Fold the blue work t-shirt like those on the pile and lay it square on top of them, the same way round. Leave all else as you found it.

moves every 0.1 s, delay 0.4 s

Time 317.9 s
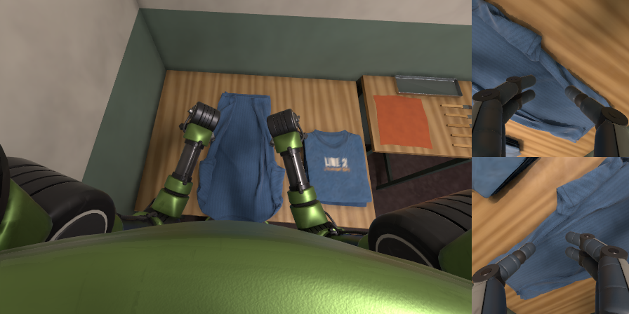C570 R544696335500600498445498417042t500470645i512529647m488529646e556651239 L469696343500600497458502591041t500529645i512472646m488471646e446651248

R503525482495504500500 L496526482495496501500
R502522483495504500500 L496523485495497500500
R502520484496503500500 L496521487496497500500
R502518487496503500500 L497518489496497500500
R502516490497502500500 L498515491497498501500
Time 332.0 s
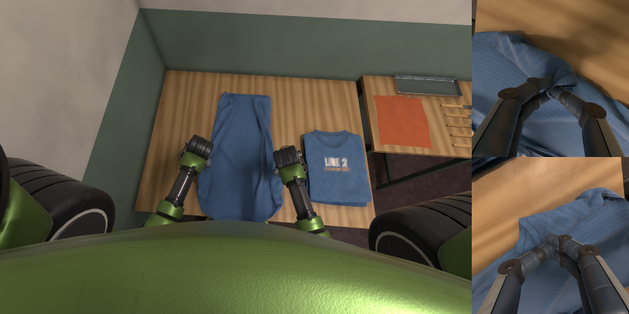C570 R546721312496599485461485409000t500499643i512503645m488503645e560649221 L467719321502598482474518595000t500507646i512496646m488496648e440650234

R500514495507493499500
R499512497506494499500
R500511497505494499500
R499511498
R500512499
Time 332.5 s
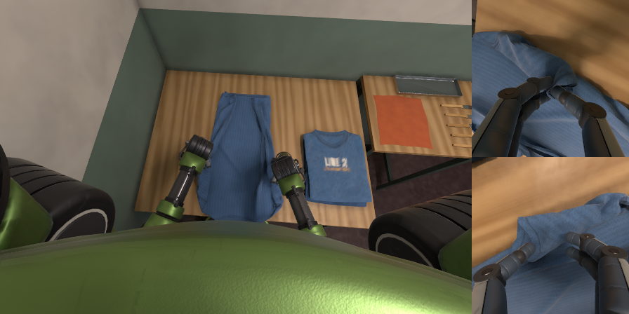C570 R545728311499600495472495404045t500469646i512530647m488530647e562648216 L467719321502598482474518595000t500507646i512496646m488496648e440650234

R500511500
R500508500
hold
R500502499
hold
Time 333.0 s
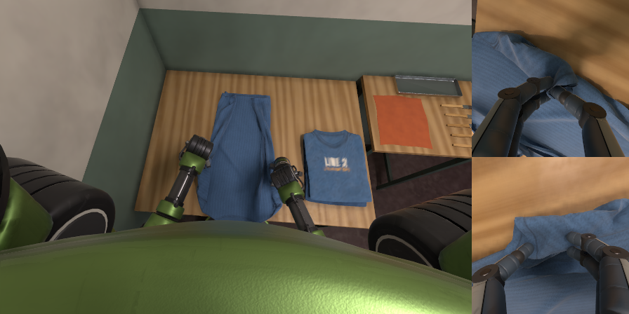C570 R545733310500600500478500402046t500468646i512531647m488531647e563648215 L467719321502598482474518595000t500507646i512496646m488496648e440650234

hold
hold
hold
hold
hold
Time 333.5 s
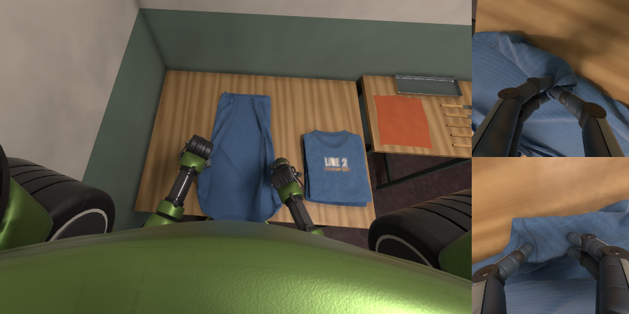C570 R545735310500600500478500402046t500468646i512531647m488531647e563648216 L467719321502598482474518595000t500507646i512496646m488496648e440650234

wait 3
Rt500505500i500495500m500495500
R500500498
Rt500505500i500495500m500495500
R499500497t500506500i500495500m500495500
Rt500505499i500496499m500496499
Rt500515495i500488497m500488497
Rt500523490i500481494m500482494
Rt500517494i500486496m500486496
Rt500506499i500494499m500494499
